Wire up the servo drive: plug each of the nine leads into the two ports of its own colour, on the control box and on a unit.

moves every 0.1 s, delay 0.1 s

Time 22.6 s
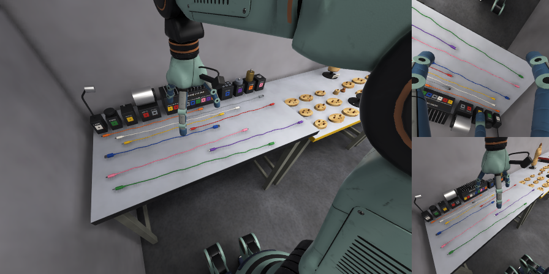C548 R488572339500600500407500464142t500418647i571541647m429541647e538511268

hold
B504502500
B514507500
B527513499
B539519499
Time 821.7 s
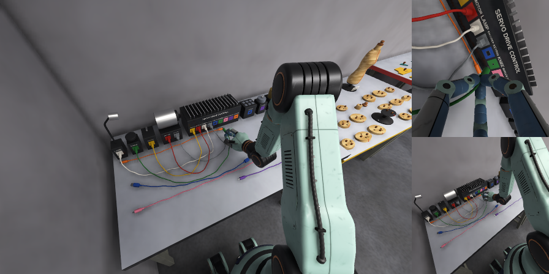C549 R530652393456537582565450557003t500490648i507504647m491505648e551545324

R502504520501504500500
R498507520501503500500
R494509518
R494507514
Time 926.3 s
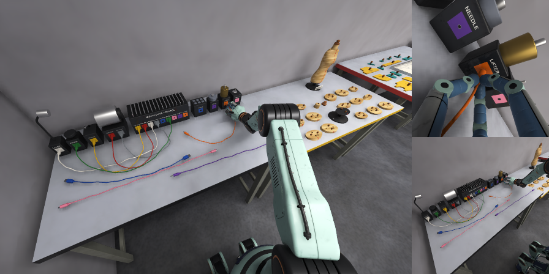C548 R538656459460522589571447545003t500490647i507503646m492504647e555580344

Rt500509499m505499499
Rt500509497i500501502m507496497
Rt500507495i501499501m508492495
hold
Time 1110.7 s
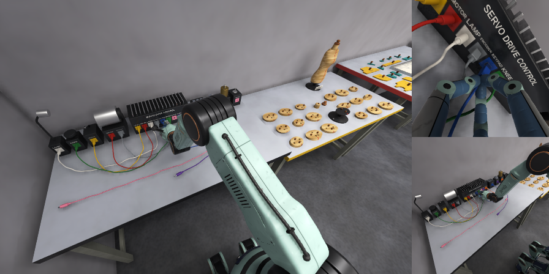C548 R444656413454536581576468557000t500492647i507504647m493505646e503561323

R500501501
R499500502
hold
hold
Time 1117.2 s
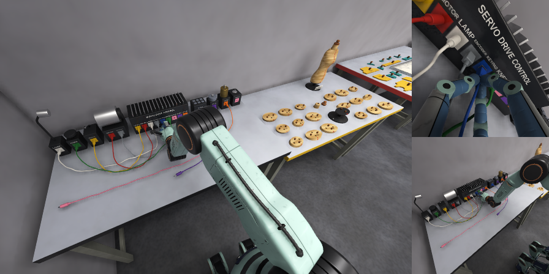C548 R443656416460519590581463545003t500490648i507504647m492506648e498571325

R496501507
hold
R496502507
hold
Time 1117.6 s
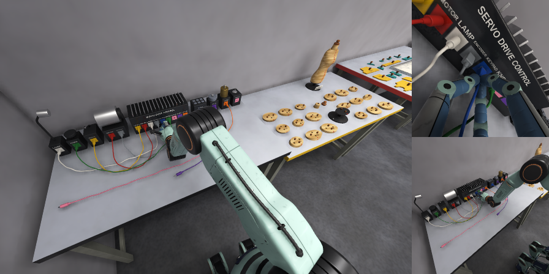C548 R442656417460519590581463544002t500491648i506504648m492505648e498571325

R498501506
R498502506
hold
R497502506
R497503507
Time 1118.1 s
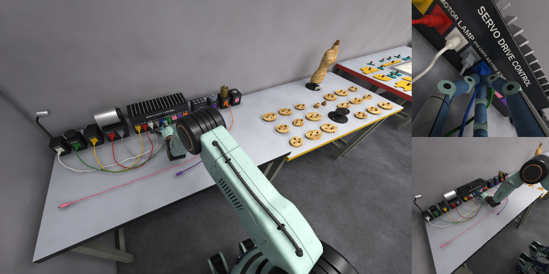C548 R442656417460519590581463544002t500490648i506504648m492505648e497571325

Rt500502498i501500498m502498498
Rt500504497i503501498m503497497
R496502507t500505496i504501499m504496496
R496501507t500507495i502500498m504494495
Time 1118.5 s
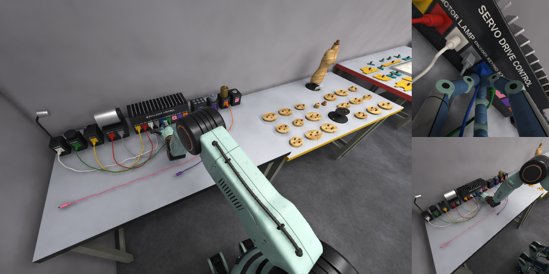C548 R442656417460519590581463544003t500490647i508505646m492506647e497572325

Rt500508496i501499500m505492496
Rt500509496i500498501m506490497
R497500506
hold
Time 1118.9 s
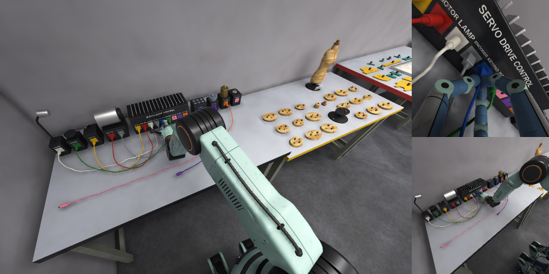C548 R442656417460520590581463544003t500491646i508505646m492506646e497572325

Rt500502501i498499502m502496501
Rt500504501i497499502m503495501
Rt500506500i495498501m503493501
Rt500508498m505492499
Rt500509495i497499499m505491497
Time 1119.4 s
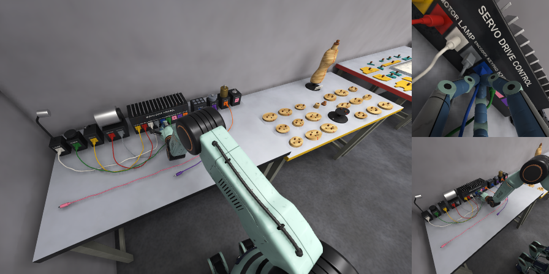C548 R442656417460520590581463544002t500490649i507504648m492505648e497571325

Rt500510492i497499497m506490494
R496501509
hold
R496500508
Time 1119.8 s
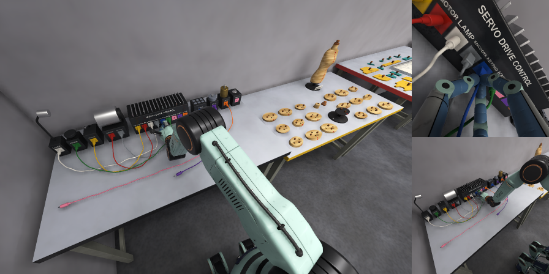C548 R442656417460520590581463544003t500490647i507503647m492505647e497571325

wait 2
R496501507
hold
R495502508
hold
R495501507
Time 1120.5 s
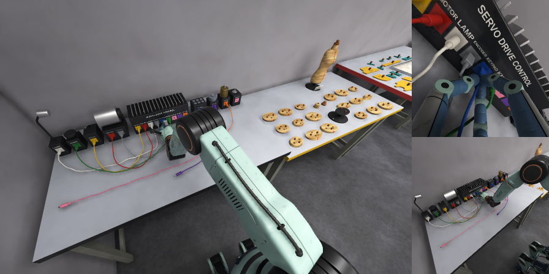C548 R442656417460520590581463544003t500490647i507504647m492505647e497571325

R495500508
hold
hold
R496500509
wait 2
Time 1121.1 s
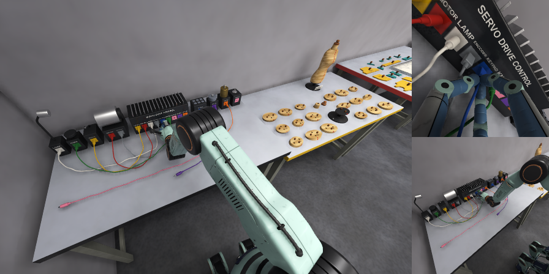C548 R442656418460520590581463544003t500490647i507503646m492505647e497571325

R496500506
R497500504
R499501502t500503500i500501500
R501501499t500505499m505492496
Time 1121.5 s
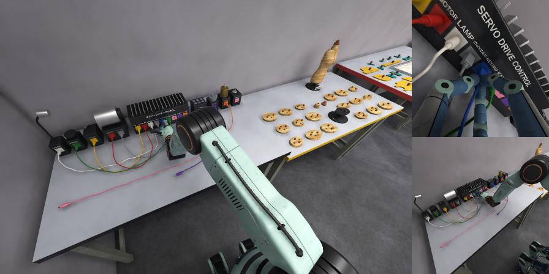C548 R442656417460520590581463544003t500490647i507504647m492505647e497571325

R501501499t500508499m504494496
R501501499t500510497m503495497
Rt500512495m503496497
Rt500512493m502496497
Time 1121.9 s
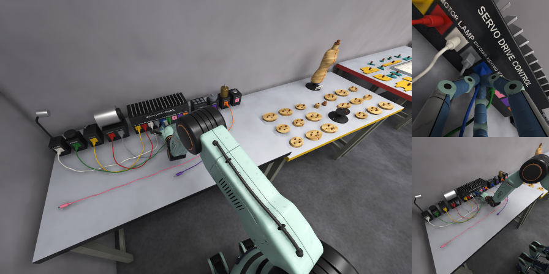C548 R446659415460519590582463544003t500491648i507505647m492506647e501574323

hold
hold
hold
Rt500490500i509505499m494503500
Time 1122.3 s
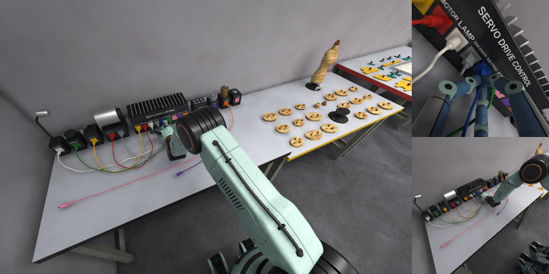C548 R446659415460519590582463544003t500493647i507505647m491508647e502574323

Rt500486500m491505500
Rt500487499i509505499m490506500
Rt500495500i507504501m496502501
Rt500504500i504502501m500498501
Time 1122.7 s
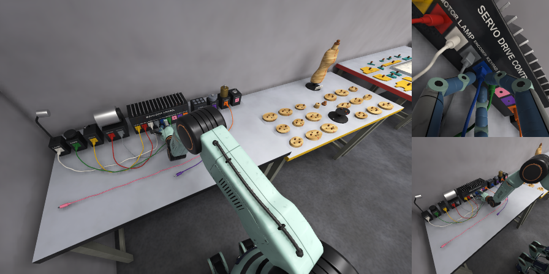C548 R442656416460519589581463545020t500481647i515509646m486511646e498571324

Rt500506501i502500501
Rt500505500m501497500
hold
R500500500
